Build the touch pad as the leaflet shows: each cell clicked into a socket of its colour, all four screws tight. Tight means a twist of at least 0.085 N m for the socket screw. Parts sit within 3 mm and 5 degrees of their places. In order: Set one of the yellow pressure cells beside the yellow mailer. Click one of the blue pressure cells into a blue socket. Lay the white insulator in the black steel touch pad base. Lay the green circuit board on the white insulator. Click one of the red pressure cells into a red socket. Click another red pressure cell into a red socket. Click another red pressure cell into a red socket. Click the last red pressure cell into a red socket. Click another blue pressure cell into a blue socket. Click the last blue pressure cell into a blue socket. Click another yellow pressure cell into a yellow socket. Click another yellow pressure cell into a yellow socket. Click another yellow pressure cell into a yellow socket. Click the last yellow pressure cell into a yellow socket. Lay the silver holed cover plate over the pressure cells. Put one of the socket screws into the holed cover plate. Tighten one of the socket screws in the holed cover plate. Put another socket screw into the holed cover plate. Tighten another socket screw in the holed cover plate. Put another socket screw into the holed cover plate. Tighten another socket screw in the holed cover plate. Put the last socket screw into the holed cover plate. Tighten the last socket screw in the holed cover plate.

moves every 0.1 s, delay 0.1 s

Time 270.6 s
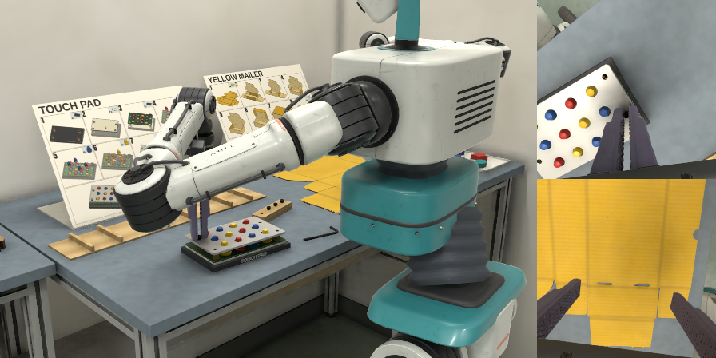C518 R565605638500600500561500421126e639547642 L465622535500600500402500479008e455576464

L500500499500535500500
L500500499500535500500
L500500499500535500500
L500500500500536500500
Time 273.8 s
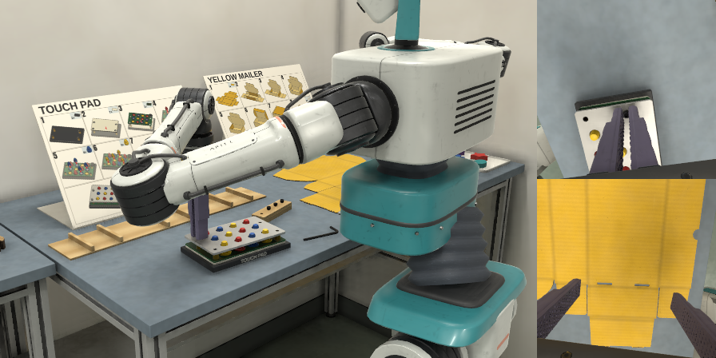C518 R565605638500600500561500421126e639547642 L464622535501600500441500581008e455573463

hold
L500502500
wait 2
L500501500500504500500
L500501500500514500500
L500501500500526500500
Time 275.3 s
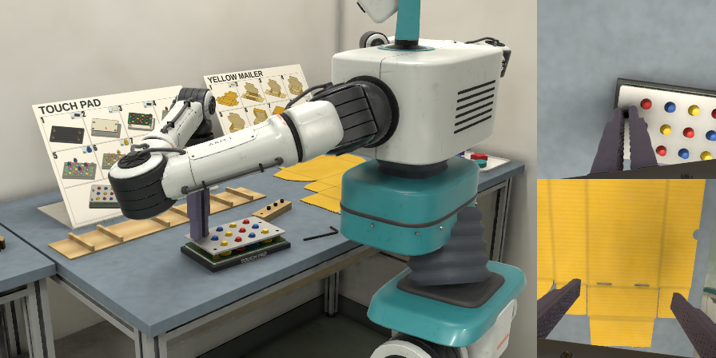C518 R565604638500600500561500421126e639547642 L464622537499600500573501569008e454570463

L500501501500535500500
L500501501500525500500
L500501501501512500500
L500501501501503500500
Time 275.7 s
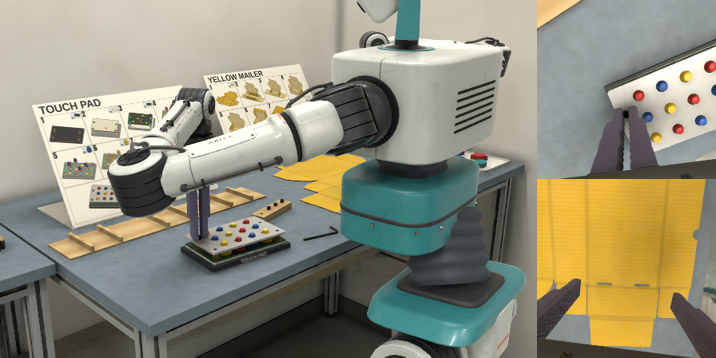C518 R565604638500600500561500421126e639547642 L465622537499600500593501537008e454570463

hold
hold
L500500500500500500500
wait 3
L500500500500500500507
hold
hold
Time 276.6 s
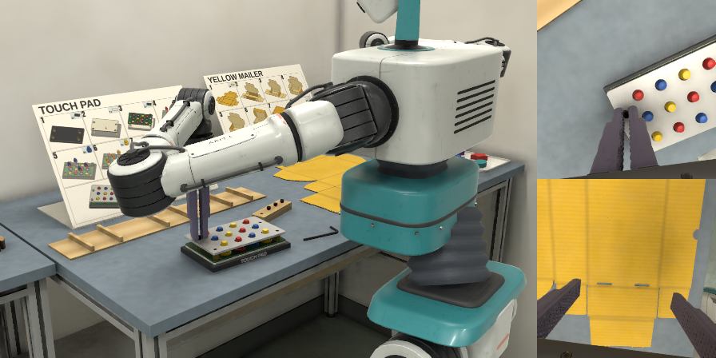C518 R565604638500600500561500421126e639547642 L465622537499600500593501536008e454570462

hold
hold
hold
L500501501500487500500
L500501501500472500500
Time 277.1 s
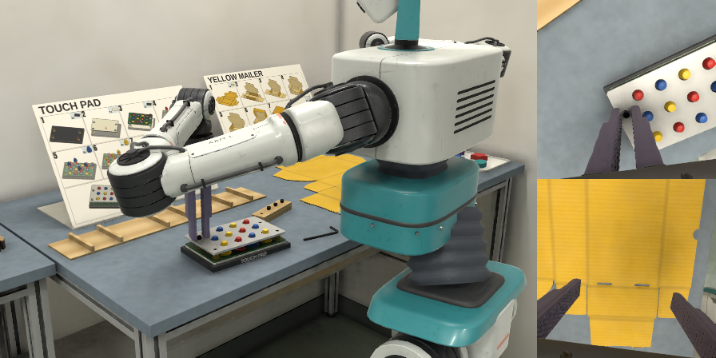C518 R565604638500600500561500421126e639547642 L464622537499600500590501543015e454570463

L500500501500459500500
L500500500500451499500
L500501500501447499500
L500500500500445500500
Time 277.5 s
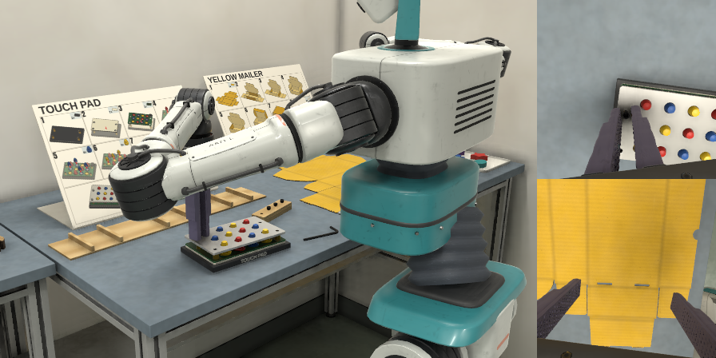C518 R565605638500600500561500421126e639547642 L464622537500600500551500586015e454571463

L500500500500445500500
L500500500500446500500e499497500
L500500500500446499500e498492499
L500500500500445499500
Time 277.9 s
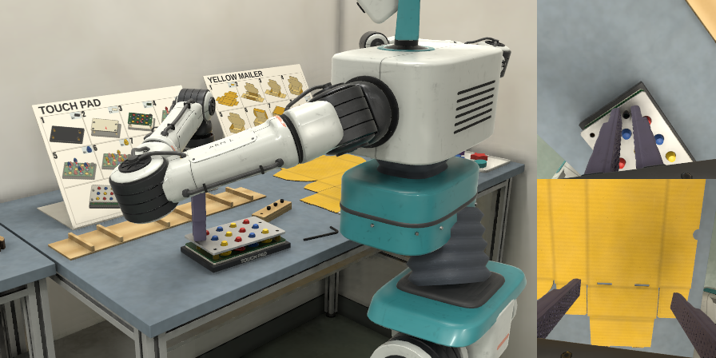C518 R565604638500600500561500421126e639547642 L464622536500600500461500592015e454571463

L500500500500445500500
L500500500500446500500
L500500500500446499500
L500500500500445499500e499497499
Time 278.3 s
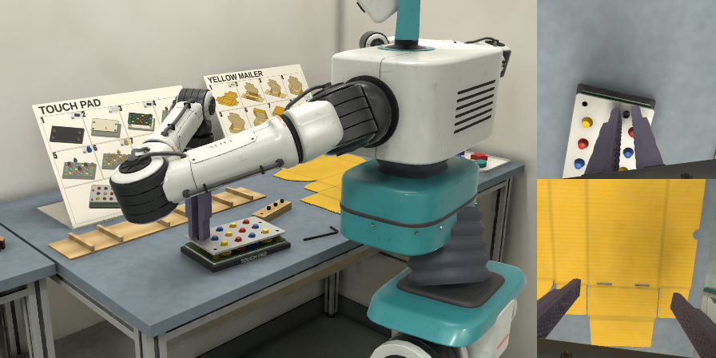C518 R565605638500600500561500421126e639547642 L464622535500600501410500543015e454572463

L500500500500445500500e498492499
L500500500500446500500
L500500500500446499500
L500500500500445499500
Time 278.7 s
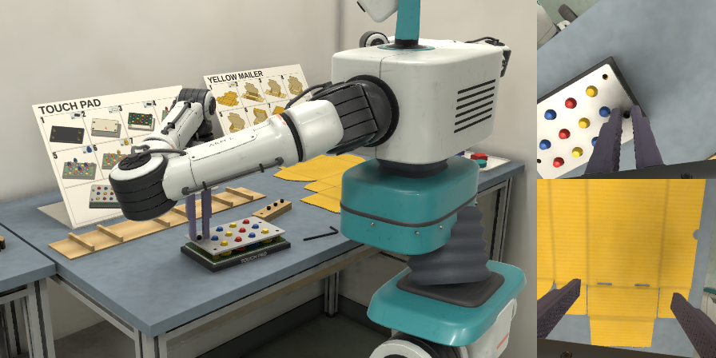C518 R565605638500600500561500421126e639547642 L465622535500600501412501453015e454572463

L500500500500445499500
L500500500501447500500e499496498
L500500499500456500500e498490497
L500500499500467499500
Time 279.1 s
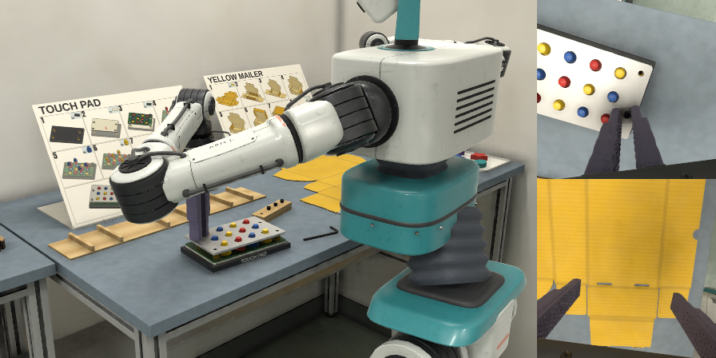C518 R565604638500600500561500421126e639547642 L466622535500600501469501405015e454571463

L500500500500482499500
L500500500500494500500
hold
hold
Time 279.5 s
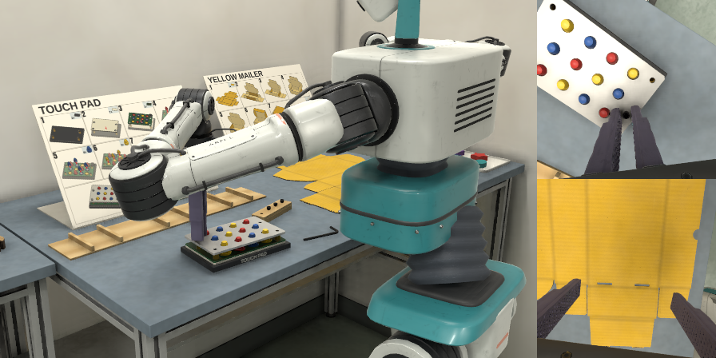C518 R565605638500600500561500421126e639546642 L466622535500600501485501401015e454571463

L500500500500501500496
hold
hold
hold
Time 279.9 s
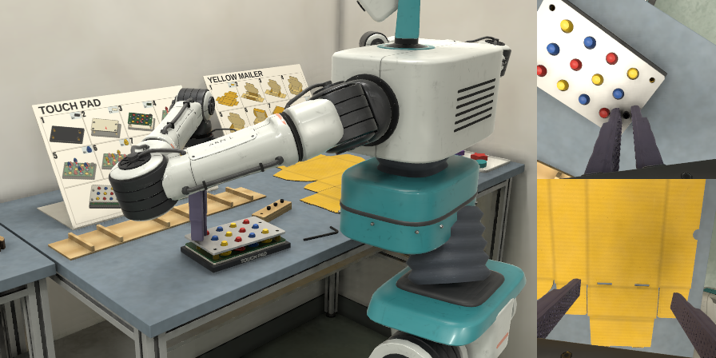C518 R565605638500600500561500421126e639546642 L466622535500600501485501401014e454571463

L500500500500500500496
L500500500500500500497
hold
L500500500500500500497
L500500500500502500500
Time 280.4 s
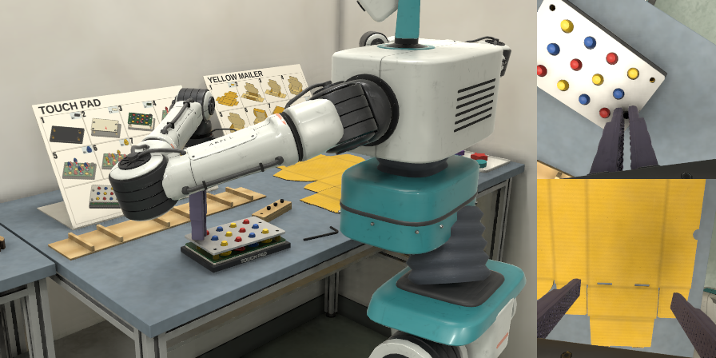C518 R565605638500600500561500421126e639546642 L466622536500600502485501401008e454571463

L500500500500512500500
L500500500500526500500
L500500500500540500500
L500500500500549501500
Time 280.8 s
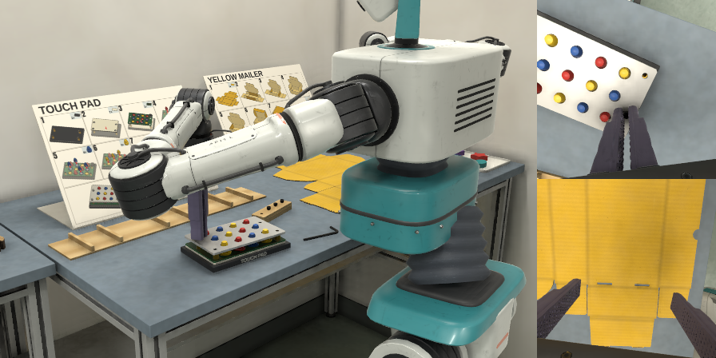C518 R565605638500600500561500421126e639546642 L466622535500600502450502413008e454570463

L500500500500553501500
L500501500500555500500
L500501500500555500500
L500501500500554501500
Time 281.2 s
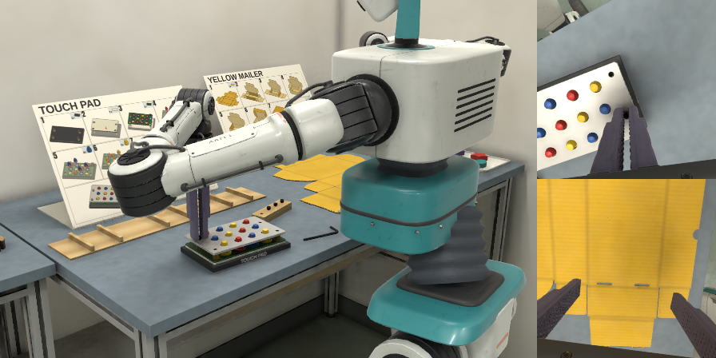C518 R565604638500600500561500421126e639546642 L465622535501600501403501478008e454569462

L500501500500554501500e498494500
L500501500500555501500
L500501500500555500500
L500501500500555501500
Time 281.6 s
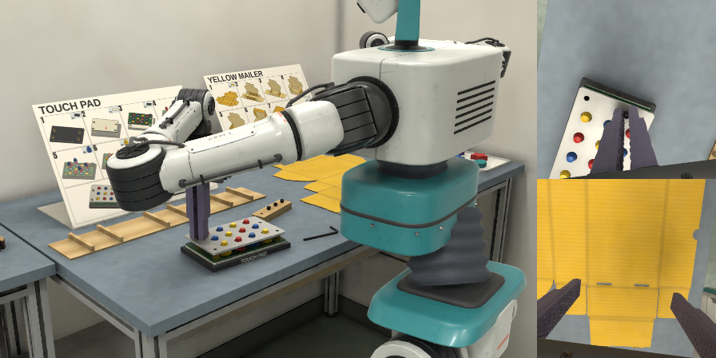C518 R565605638500600500561500421126e639547642 L464622535501600501412500548008e453567462

L500501500500554501500
L500501500500554501500
L500501500500555501500
L500501500500555501500
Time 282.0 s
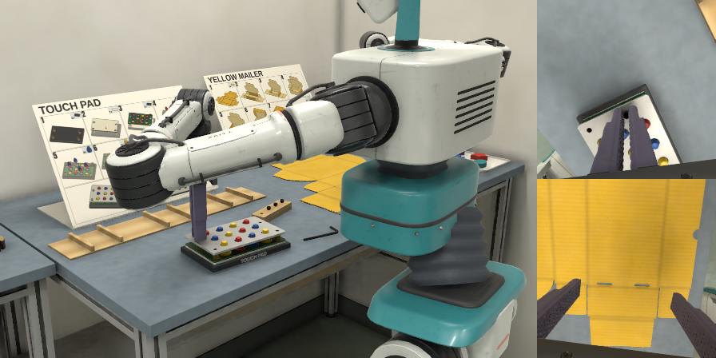C518 R565604638500600500561500421126e639547642 L464622536500600500486500599008e453566462

L500501500499554501500e499494501
L500501500499554500500
L500501500500555500500
L500501500500553500500
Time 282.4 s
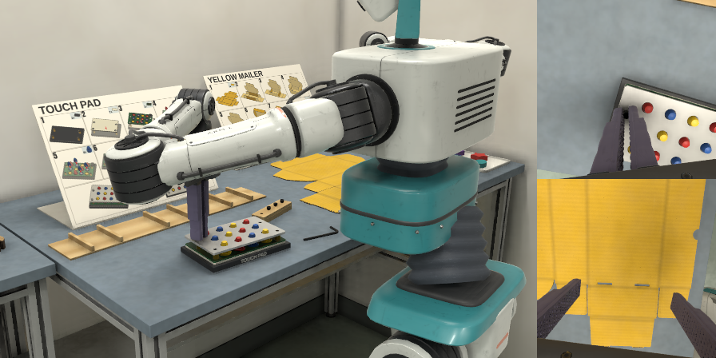C518 R565605638500600500561500421126e639546642 L464622537499600500564500577008e453564462

L500501501500544500500
L500501501500533500507
L500501501501518500500
L500501501501506500500
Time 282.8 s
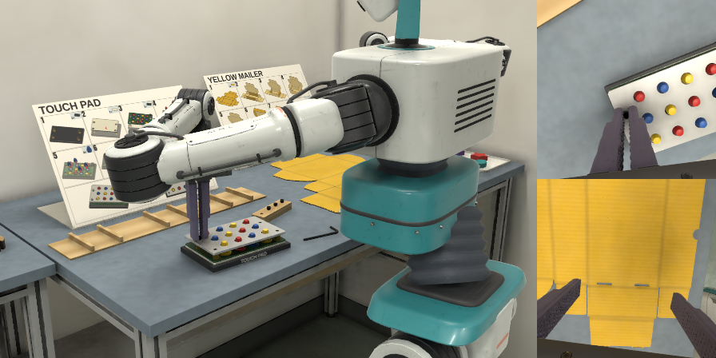C518 R565605638500600500561500421126e639546642 L464622537499600500593501537008e453564462

hold
hold
hold
L500499499500498500500
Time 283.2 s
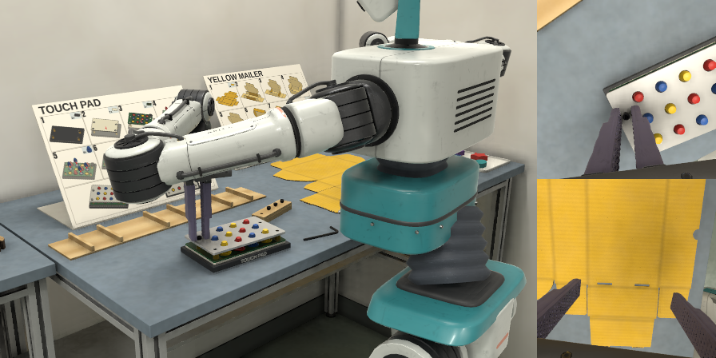C518 R565605638500600500561500421126e639546642 L464622537499600501593500536015e453564462

L500499499500487500500
L500500500500474500500
L500500500500460500500
L500500500500450500500
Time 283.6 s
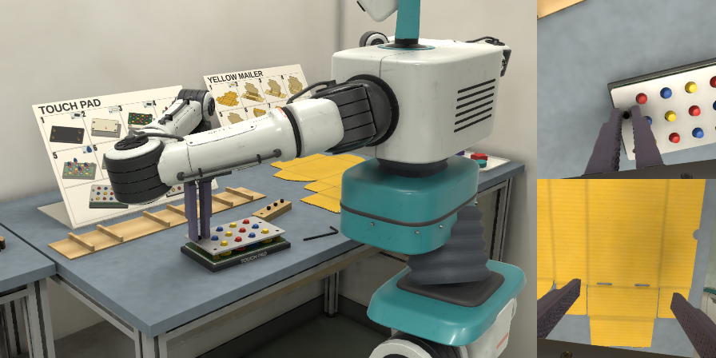C518 R565604638500600500561500421126e639546642 L464622537499600500574500568015e453565462

L500500500500447499500e499500501
L500500500500446499500
L500499500500445500500
L500500500500445500500
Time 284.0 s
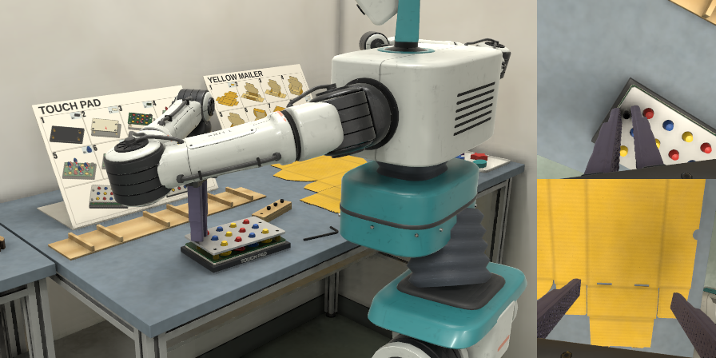C518 R565604638500600500561500421126e639547642 L464622536500600500501500600015e453566462

L500501500500446499500
L500500500500446499500
L500499500500445499500
L501500500500445500500
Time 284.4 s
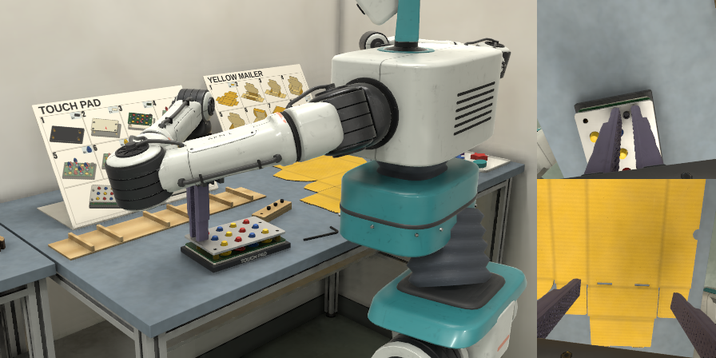C518 R565604638500600500561500421126e639547642 L464622535501600501427500568015e453567462

L500500500500446500500e501500501
L500500500500446499500
L500500500500445499500
L500501500500445499500
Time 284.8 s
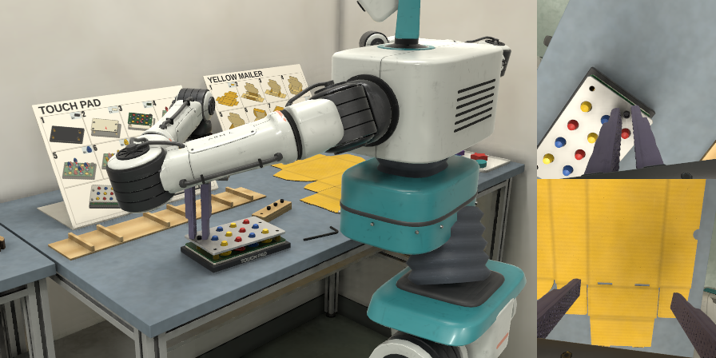C518 R565605638500600500561500421126e639546642 L465622535501600501400501492015e454568462

L500500500500446500500
L500500500500446500500
L500500501500445499500
L500501500500447499500e500501500
